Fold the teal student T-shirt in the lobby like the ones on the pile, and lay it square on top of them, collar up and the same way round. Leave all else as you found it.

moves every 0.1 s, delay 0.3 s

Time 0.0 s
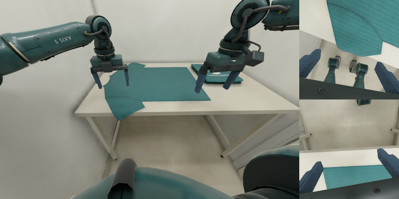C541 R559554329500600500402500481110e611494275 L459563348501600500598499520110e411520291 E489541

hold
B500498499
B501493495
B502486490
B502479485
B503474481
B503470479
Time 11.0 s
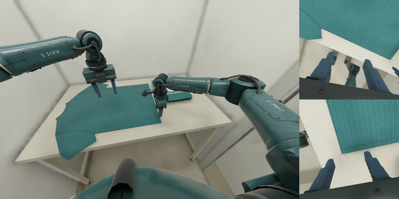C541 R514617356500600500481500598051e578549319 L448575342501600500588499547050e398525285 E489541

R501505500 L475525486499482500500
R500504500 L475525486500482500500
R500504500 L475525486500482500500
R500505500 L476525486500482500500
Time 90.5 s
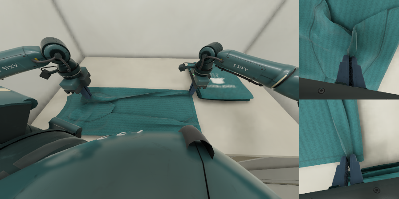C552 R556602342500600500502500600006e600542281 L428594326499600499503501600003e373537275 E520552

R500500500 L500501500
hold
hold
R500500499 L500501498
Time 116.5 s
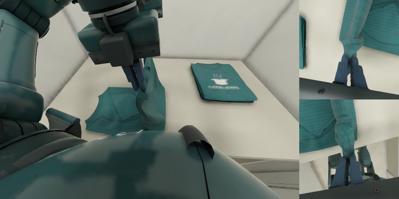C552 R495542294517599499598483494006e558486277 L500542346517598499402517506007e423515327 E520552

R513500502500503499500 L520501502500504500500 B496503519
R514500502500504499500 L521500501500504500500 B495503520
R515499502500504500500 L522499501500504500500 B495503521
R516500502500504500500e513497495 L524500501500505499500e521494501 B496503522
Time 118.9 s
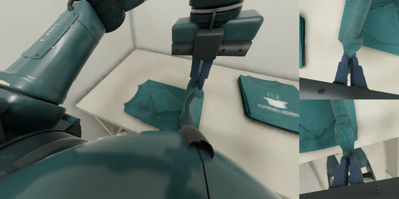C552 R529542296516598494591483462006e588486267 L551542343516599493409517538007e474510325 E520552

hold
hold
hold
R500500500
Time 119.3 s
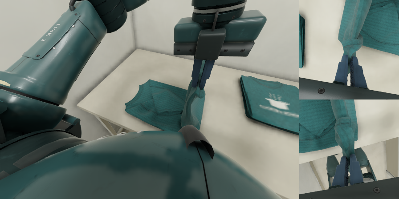C552 R529542296516598493591483462006e588486267 L551542343516598493409517539007e474510325 E520552

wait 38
R496502502 L496502502
R491504504 L491504504
R484508508 L484508508
R479511510 L479511510
R476513511 L476514512
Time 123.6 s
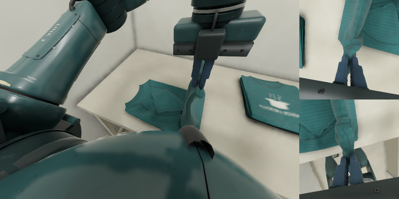C552 R529543297516598493591483462006e588486268 L551542343516599493409517539007e474510325 E520552

R475514512500501500500 L476515511
R477516512 L477516511
R478517511 L478517511
R478518510500500501500 L478518510
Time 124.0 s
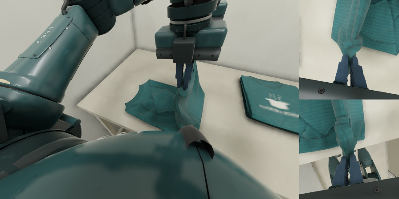C552 R519548301516598493591482462006e577488275 L541548348516599494409517539007e462514330 E520552

R479519510501500502500 L479519510500500501500
R480521510 L480520510500500502500
R480521510501500502500 L480522510500501502500
R480523509501500503500 L480523509501500502500
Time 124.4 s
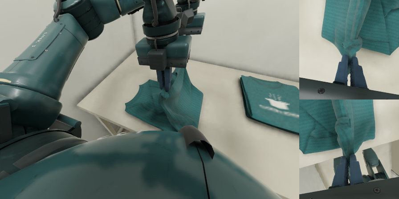C552 R509555306516598493591482461006e568492281 L531555352516599494409517539007e453519332 E520552

R481524509 L481524509501500502500
R483525508501500502500 L483524508501500502500
R484526508502500503500 L484526508501500502500
R486526507502500503500 L486526507501500502500
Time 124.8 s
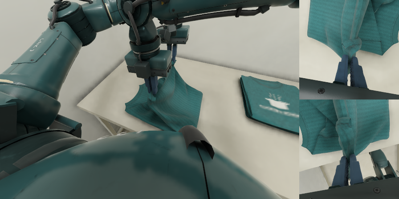C552 R501565310513599494591486461006e561498285 L523565356513599494409514539007e446524333 E520552

R487526506501500503500 L487527507501500503500
R488527505501500503500 L489527506502500504500
R489528505502500504500 L490527505502500504500
R491528505502500505500 L491527504502500504500
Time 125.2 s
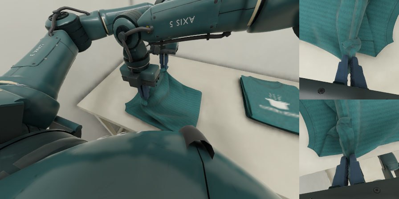C552 R494577313510599496591490461006e556504289 L516577360510599496409511539007e441529333 E520552

R492526504502500504500 L492527504502500504500
R494523503502500503500 L494524503
R495519502502500503500 L495519502501500503500
R497514501 L497513501
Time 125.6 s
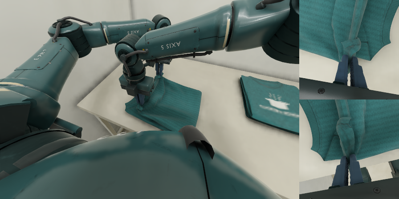C552 R490589315504600498592496461006e554511291 L512589362504600499408504539007e440533334 E520552

R498509500500500502500 L499509501
R499504501
L500501500
hold
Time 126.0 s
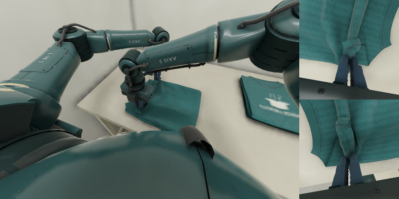C552 R487596316501600500592499461006e553514292 L510596363500600500408500540007e441536334 E520552

hold
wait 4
R500502500 L499502501
R500505501501501500500 L499505501
R498506501 L498506501500500501500
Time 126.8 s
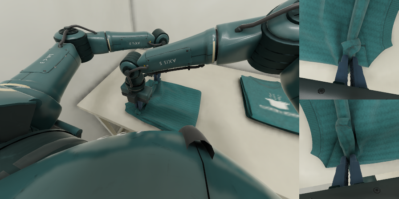C552 R487597316500600500592500461006e553515292 L510597363500600500408500539006e441536334 E520552

R497505501500500500510 L498505501501500501508
R497503501500500501500 L497503501501500501500
R497501501501500502518 L496502502501500501518
R496500502501500502500 L495501502501500502500
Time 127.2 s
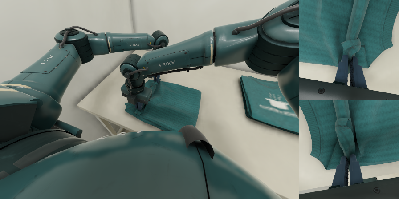C552 R487599316500600500592500460007e553515292 L509599363499600500408500539007e441537334 E520552

R495500503501500502518 L495500502501500503519
R494501503501500502500 L494500503501500503500
R493500502501500502500 L494500503501500502500
R493500502501500502500 L493500503501500502500
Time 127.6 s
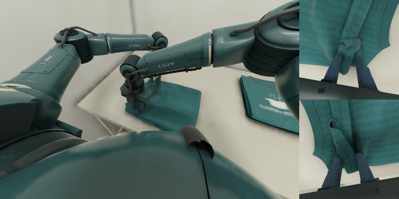C552 R485599317498600501592503460034e553516293 L507600364497600501408497539034e440537334 E520552

R494500502501500502500 L494500502
R497500502 L497500501500500501500
hold
hold
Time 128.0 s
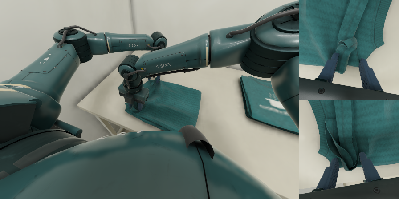C552 R482600318494600503591506460042e551517293 L504600365494600503408493539042e439536333 E520552

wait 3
R499502500501500502500 L499502501501500501500
R498504501501500503500 L498504501501500503500
R497505501501499504500 L497504501502500504500
R495504502502499505500 L495504502502500505500
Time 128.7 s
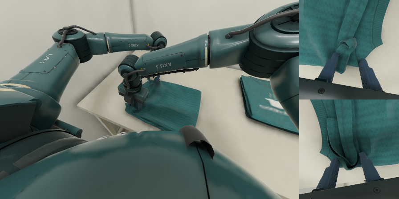C552 R482599319494600503591507460042e551517293 L504600365493600503408493539042e440536333 E520552

R493502503502500505500 L493502503502500505500
R491501504502500504500 L491501504502500504500
R488500505502500503500 L488501506501500503500
R485500506501500503500 L485501507501500503500
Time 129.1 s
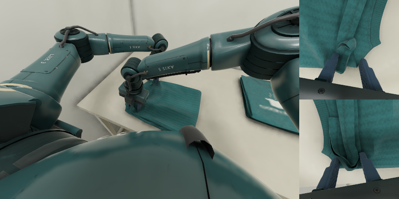C552 R480601319487599506591514461042e553519293 L502601366487599506409486539042e441536334 E520552

R484500507501500503500 L484500507501500503500
R484500507501500503500 L483500507502500503500
R484500507502500503500 L484500507502500503500
R485500507502500503500 L485500506501500503500
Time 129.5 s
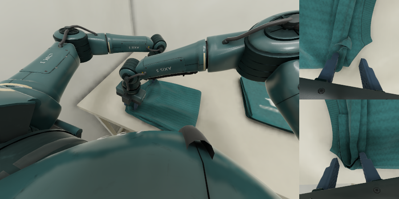C552 R476601321483598507590519462042e551520294 L498602368483598507410481539042e440536334 E520552

R487500505501500504500 L488500505501500503500
R490500504501500503500 L491499504501500503500
R495498503 L495498502
R499496501 L498495501
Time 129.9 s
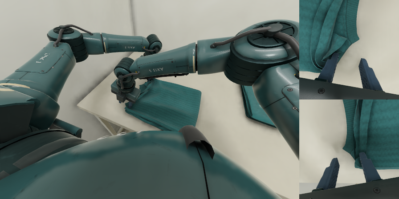C552 R468601325478597510589524462042e547523294 L490602371478597510411476538042e436535333 E520552

R501490499500500499500 L501489500500500499500
R503483498499500498500 L504483499499500498500
R505477498499500498500 L505478497499500497500e498487499
R507475497499500498500 L507475497499500497500
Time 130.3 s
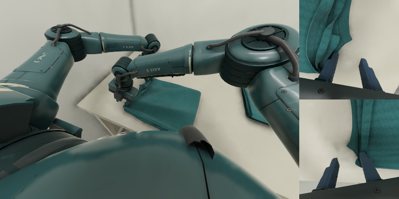C552 R466600325476597510589526462042e546523293 L488600372476596510411474538042e435534333 E520552

R507476497499500498500 L507476497499500498500
R506481497499500498500 L506481497499500499500
R504489498 L504489498
hold
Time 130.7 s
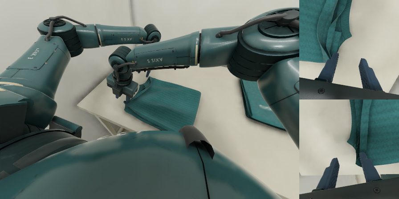C552 R469590324479597509590523462042e548517292 L491590371480598509410478539042e435529333 E520552

hold
hold
hold
hold
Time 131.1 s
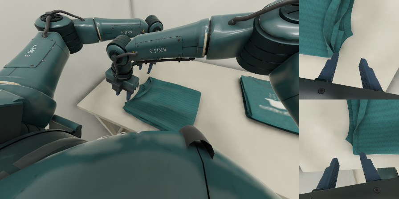C552 R470586324480598508590521462042e549515292 L492586370480598508410479539042e436528333 E520552

hold
R505500498500500500494 L502500498500500499465
R512501494 L505501496
R521501490 L509501494499500498500
R528501487 L512501491499500497500
R533501485 L513502490499500497500
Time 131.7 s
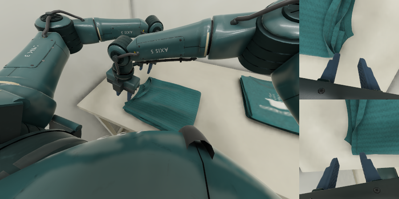C552 R472587323480598508590521462036e552514292 L493586370481598508410479539028e436528333 E520552

R535501484 L513503490498499497500
R535501484 L513503491498499497500
R535501484 L512504492499500497500
R535501484500500499500 L510505492499500497500
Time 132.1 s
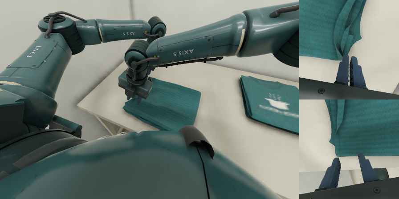C552 R486587316480598509590522462036e565510290 L499587366485599506409484539004e437529333 E520552

R535502484 L508505493498500497500
R535501484 L507505494498500497500
R535501484 L506506495499500497500
R535502483499500499500e530494482 L505508495499500498500
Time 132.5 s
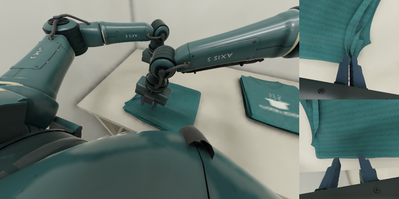C552 R501587309481598509590521462036e580507285 L503589362490599504408489539004e439530333 E520552

R535502483e529494480 L503509496499500498500
R535501484 L503511496
R535501484 L503513497500500499500
R533501485 L503514498
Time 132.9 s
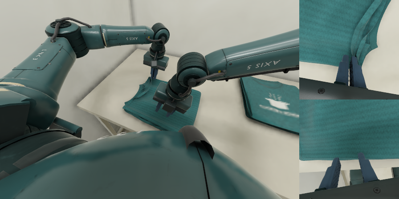C552 R517588302481598508590521462036e593504278 L505592360493600502408493539004e438532333 E520552

R530501486 L501514498499500499500
R523501489 L500511499
R516501493 L500508500500500499500
R508501496
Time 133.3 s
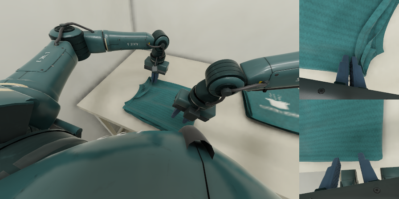C552 R531588296481598508590521462036e607505267 L506598359495600502408494539004e439535333 E520552

R502500499
hold
hold
L500504500
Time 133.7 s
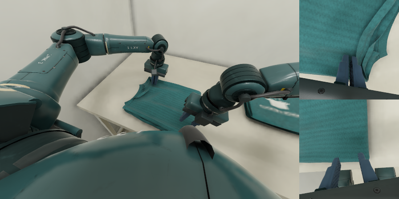C552 R535588294481598508590520461036e610505264 L506600359495600502408495539004e438536333 E520552

L500507500
L500509500
L500508500
L500505500501501500497
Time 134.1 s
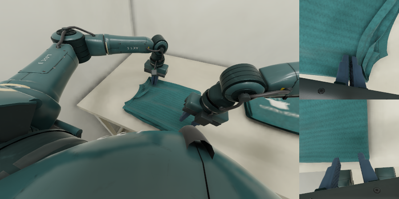C552 R535588294481598508590520461036e610505264 L506602359495600502408495539004e438537333 E520552

L500502500
L500501500500500500507
hold
hold
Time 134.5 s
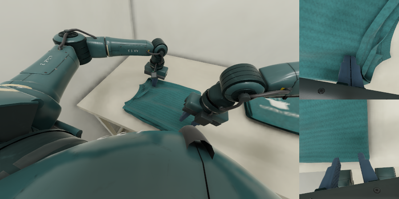C552 R535588294481598508590520461036e610505264 L506604359495600503408495540000e439538333 E520552

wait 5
L500501500
L500502500
L500503500
L500503500
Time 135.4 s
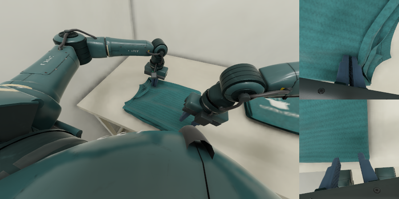C552 R535588294481598508590520461036e610505264 L506604359495600502408495540004e439538333 E520552

hold
L500502500
L500503500
hold
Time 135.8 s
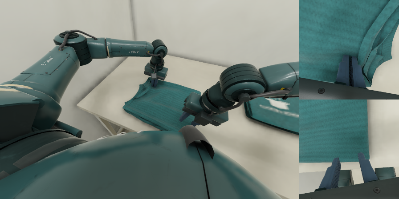C552 R535588294481598508590520461036e610505264 L506605359495600502408495540004e439539333 E520552

hold
hold
L500502500
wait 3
L499502500500500500510
L496502501
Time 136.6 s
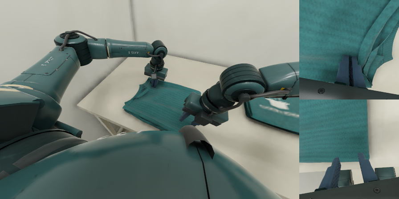C552 R535588294481598508590520461036e610505264 L506606359495600502408495539004e439539333 E520552

L494502502500500500520
L495501502
L495502502500500500512
L494502502
L494502502499500501511
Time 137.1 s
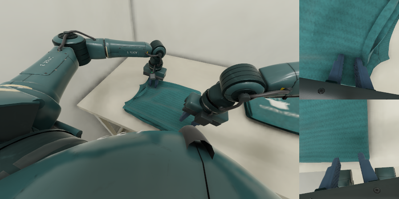C552 R535588294481598508590520461036e610505264 L505606360496600503408495539024e437539333 E520552

L494502503
L495502502500500500512
L494502502
L494502502500500500512
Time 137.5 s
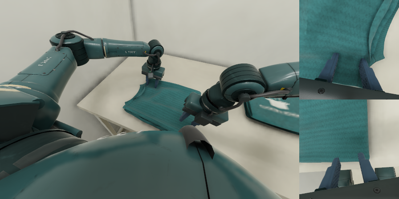C552 R535588294481598508590520461036e610505264 L502605361495600502408495539044e436539333 E520552

L494502503
L494502502500500501511
L494502502
L496502502
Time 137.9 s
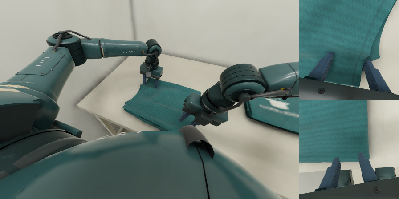C552 R535588294481598508590520461036e610505264 L500605362496600502408496539064e433539333 E520552

hold
hold
hold
L499493500
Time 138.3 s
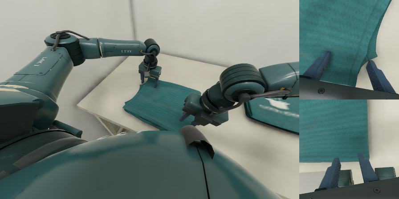C552 R535588294481598508590520461036e610505264 L499605362496600502408495539074e432539332 E520552

L499485500501500502500
L502478500501500503500
L506475498501500504486
L509478496502500504500
L513484494502499504475
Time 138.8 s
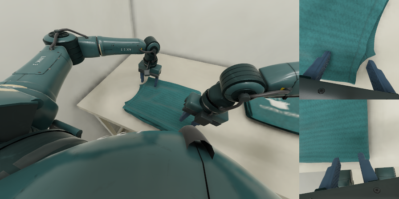C552 R535588294481598508590520461036e610505264 L498601362494600503408494539073e433536332 E520552

L519488492502499505500
L524490490502499505484
L530492487502498504500
L533495486502498504500
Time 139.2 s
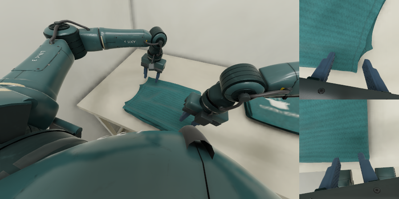C552 R535588294482598508590520461036e610505264 L503593360488599505408487538048e441532333 E520552

L529497488502499503500
L522499490501500502500
L512500495
L504500498
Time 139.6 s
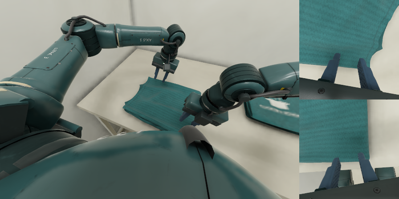C552 R535588294482598508590520461036e610505264 L517589355482598508409480536036e455530333 E520552

hold
hold
hold
R499500500 B500499500
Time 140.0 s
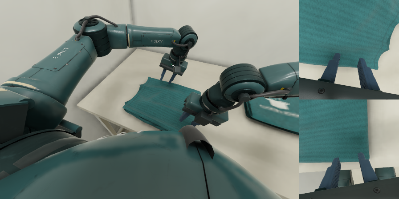C552 R535588294481598508590520461036e610505264 L521589353480598508409479536036e458530333 E520552

R497500501 B500497499
R494500502 B500496498
R493500503 B500494497
R491500504500499500500 B501492496
R489500504 B501490495
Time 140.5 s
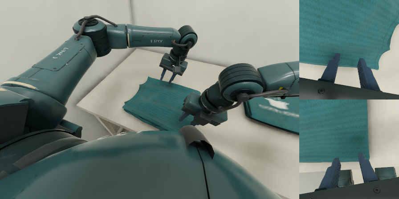C552 R534588294481598508590520461036e609505265 L521589353481598508409479536036e458530333 E520552

R487501504500499500500 B500489495
R486500504500499500500 B500488495
R484500505500499500500 L500500500 B501487494
R484500506500499500500 B501485493
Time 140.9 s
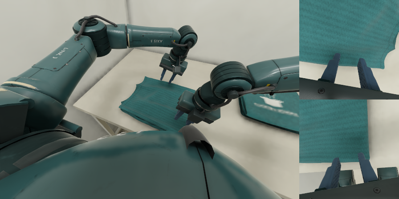C552 R529588296482598508591520463036e605505269 L521589353481598508409479536036e458530333 E520552

R483500506500498501500 B501485493
R482499505 B500484493
R481500506500499500500 B500484493
R481500506500499500500 B501484493
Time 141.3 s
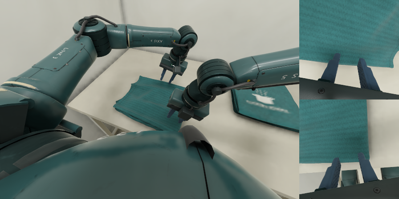C552 R522588298481598507591520464036e599505274 L521589353481598508409479536036e458530333 E520552

R481500505500498500500 B501484493
R482500505 B501484493
R482500505501499500500 B501485493
R483500505501498500500 B501486493
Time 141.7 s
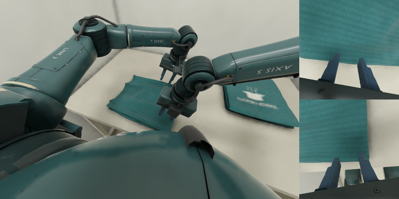C552 R514588301481598507592520466036e592506279 L521589353481598508409479536036e458530333 E520552

R484500505 B500486493
R485500504500499500500 B500487494
R487500503e487499505 B500488495
R488500503500499500500e489499504 B501490496
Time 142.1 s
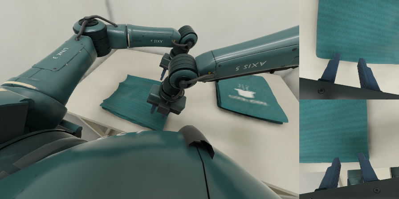C552 R506588303481598507593520468036e585506283 L521589353481598508409479536036e458530333 E520552

R490500503e492499503 B501492496
R492500502 B500493497
R494500501500499500500 B500495498
R496500501 B500497498
